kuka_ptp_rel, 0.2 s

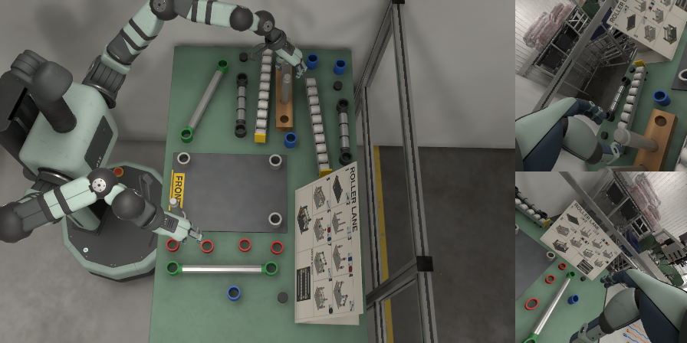R joints 170 28 43 93 65 -36 -32, 477 -217 353, 0 0 -100, 100 0 0, 81, tips 13 -11 103, 20 89 104, 5 89 105, -9 33 55. L joints 146 39 27 68 43 -33 -59, 604 396 225, 0 0 -100, -100 9 0, 46, tips 13 -10 104, 20 -68 105, 5 -68 105, -9 -34 55. Torso joints 655. Base. Camera 739 -514 1656, -9 36 -93, 96 28 2

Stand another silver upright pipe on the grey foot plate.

L: PTP_REL {A1 0.05, A2 0.13, A3 0.04, A4 0.31, A5 -0.02, A6 0.23, A7 0.08}
L: GRIP(45.4)
